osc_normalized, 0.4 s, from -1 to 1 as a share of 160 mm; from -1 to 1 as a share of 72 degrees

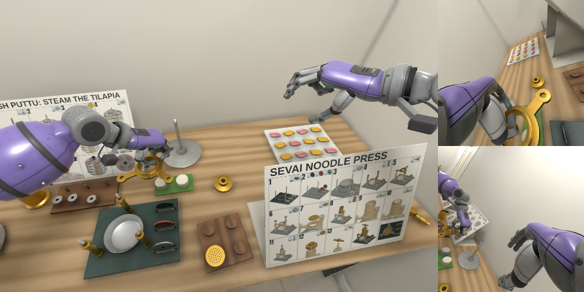R 450 -183 362, 32 38 -87, 56 66 50, 60, tips 15 10 124, 24 85 125, 7 85 125, -10 40 66. L 449 175 161, 0 0 -100, -64 77 0, 5, tips 18 -32 107, 18 -59 109, 6 -45 63, -10 -43 56. Base. Head 0 48. Camera 99 -1 621, 67 0 -74, 0 -100 0

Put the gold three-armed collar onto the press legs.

[0.000, 0.000, 0.000, 0.000, 0.000, 0.000, -0.24, 0.000, 0.000, 0.000, 0.000, 0.000, 0.000, 0.000, 0.000, 0.000, 0.000, 0.000, 0.000, 0.000, 0.000, 0.000, 0.000, 0.000, 0.000, 1.00, 0.000, 0.000, 0.000, 0.000, 0.000, 0.000, 0.000, 0.000, 0.000, 0.000, 0.000, 0.000, -0.272, 0.270, 0.104, 0.000, 0.000]
